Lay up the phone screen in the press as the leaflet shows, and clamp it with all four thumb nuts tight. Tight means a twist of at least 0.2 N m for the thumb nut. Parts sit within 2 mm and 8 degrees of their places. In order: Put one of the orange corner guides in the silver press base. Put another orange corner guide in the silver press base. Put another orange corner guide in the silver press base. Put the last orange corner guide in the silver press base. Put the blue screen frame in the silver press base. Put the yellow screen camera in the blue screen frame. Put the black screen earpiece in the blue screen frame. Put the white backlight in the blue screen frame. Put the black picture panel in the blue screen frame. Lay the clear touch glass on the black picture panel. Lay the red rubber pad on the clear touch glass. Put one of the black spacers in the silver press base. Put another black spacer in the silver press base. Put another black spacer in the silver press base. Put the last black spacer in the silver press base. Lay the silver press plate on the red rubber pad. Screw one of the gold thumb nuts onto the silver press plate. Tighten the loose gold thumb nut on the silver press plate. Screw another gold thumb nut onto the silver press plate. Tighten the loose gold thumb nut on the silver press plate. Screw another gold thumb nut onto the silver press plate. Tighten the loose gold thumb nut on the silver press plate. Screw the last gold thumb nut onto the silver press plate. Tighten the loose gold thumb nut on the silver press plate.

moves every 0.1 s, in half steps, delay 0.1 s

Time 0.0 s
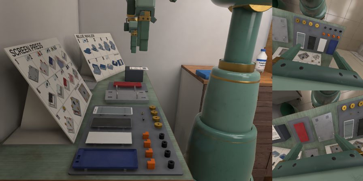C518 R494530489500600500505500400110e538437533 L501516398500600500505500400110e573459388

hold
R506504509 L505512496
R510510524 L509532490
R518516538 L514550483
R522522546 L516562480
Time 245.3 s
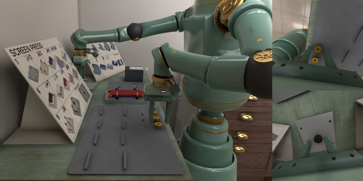C518 R426575515500600500498500400044e495509535 L519578405500600500400500495041e560520345

R502514501 L502508501500500500497
R501516498 L501508503
R502514497 L499508502
R501510498 L499506502
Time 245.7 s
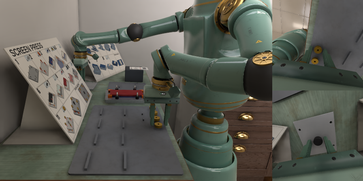C518 R427578515500600500498500400041e496510533 L519580405500600500400500495036e560521345

R501506498 L501504503
R503502499502498501503
L501500498500500500503
R502498501500500500497
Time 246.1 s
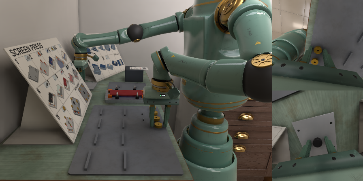C518 R427580515500600501499501400044e496511533 L519581405500600500400500495036e560522346

R500498500 L500498500500500500497
hold
hold
hold
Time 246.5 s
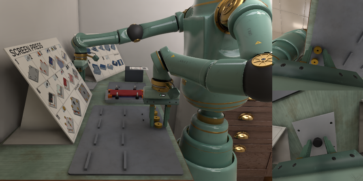C518 R427580515500600500499500400041e496511533 L519581405500600500400500495036e560522346

R502500501500500500493
hold
R500498500500500500493 L500500500499500502503
R500498500
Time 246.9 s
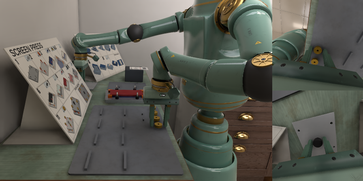C518 R427580515500600500499500400029e496511533 L519581405500600500400500495037e560522346

R500498500500500500493 L502500501500500500497
hold
R500498500500500500493 L501498498500500500497
hold
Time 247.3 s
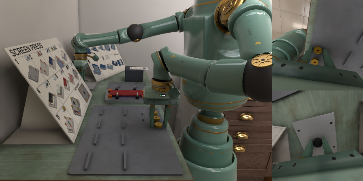C518 R427580515500600501499501400029e496511532 L519581405500600500400500495034e560522346

L500500500
hold
L502500501
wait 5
R502496501
hold
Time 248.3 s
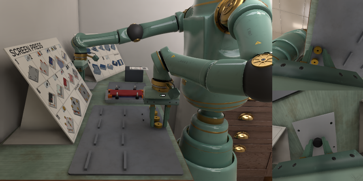C518 R427580515500600501499501400029e496511532 L519581405500600500400500495034e560522346

hold
hold
R501490498
R504482498
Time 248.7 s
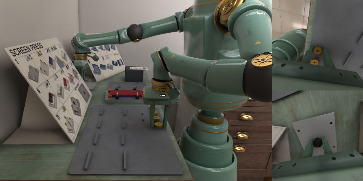C518 R427580515500600501499501400029e496511533 L519581405500600500400500495034e560522346

R508468498
R516456501
R529446500
R543442500
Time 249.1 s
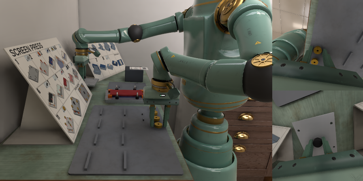C518 R429573514500600501499501400029e496512540 L519581405500600500400500495034e560522346

R557452498
R570466492 L500500500
R584482487
R588488484
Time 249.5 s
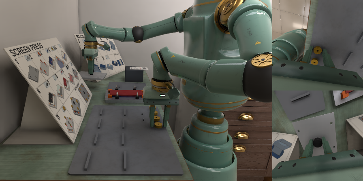C518 R442564513499600501498501400029e499514556 L519581405500600500400500495034e560522346

R592492485
R595492484
R594496479
R587498472499498497500 L501498498500500500503
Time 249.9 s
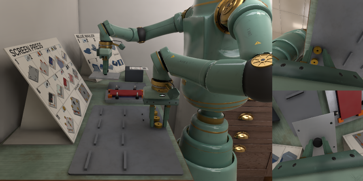C518 R462563510499600501499501400029e504515567 L519581405500600500400500495034e560522346

R575496461499496497500
R561494452498496499500 L502500501500500500497
R550496444500494500500 L502502501
R540496440500492500500
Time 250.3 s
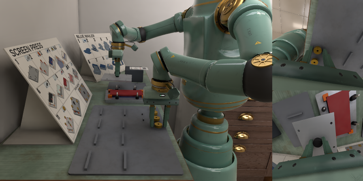C518 R477563501500600500501500400029e505515568 L519581405500600500400500495034e560522346

R534496439500492500500 L501500498
R533498438498492499500
R531498439498492499500e489510449
R529498442500492500500e490510450 L502498501500500500503
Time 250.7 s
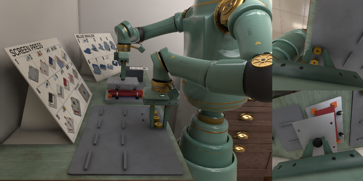C518 R484563487500600501507500400029e501514559 L519581405500600500400500495034e560522346

R525504452e492508458
R518510466e496508471 L503500499500500500497
R511512481
R504512491
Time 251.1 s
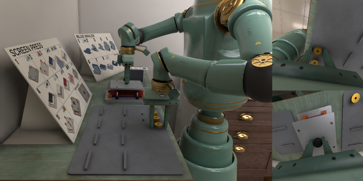C518 R489565478500600501510501401029e499517549 L519581405500600500400500495034e560522346

R503508495
R501504498
hold
R500498500500498500500
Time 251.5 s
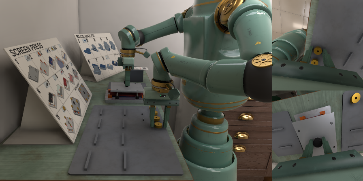C518 R489567477500600501510501401029e500519548 L519581405500600500400500495034e560522346

L500500500500500500503
hold
R502496501 L500500500500500500497
hold
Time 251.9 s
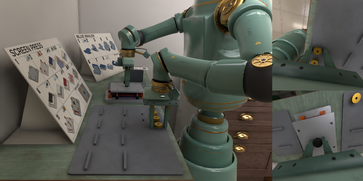C518 R489567477500600501511501401029e500519548 L519582405500600500400500495037e560522346

L502498501
hold
L503498499500500500507
hold
hold
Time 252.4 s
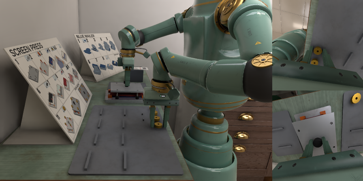C518 R489567477500600501511501401029e500519548 L519581405500600500400500495034e560522346

R502498501 L500500500
R502500501
R502502501
R503502499 L502498501500500500503
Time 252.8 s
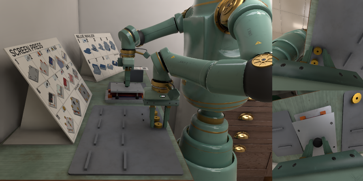C518 R489568477500600501511501401029e500519548 L519581405500600500400500495034e560522346

R503502499
R500502500 L500500500499500502497
L500500500
R502498501
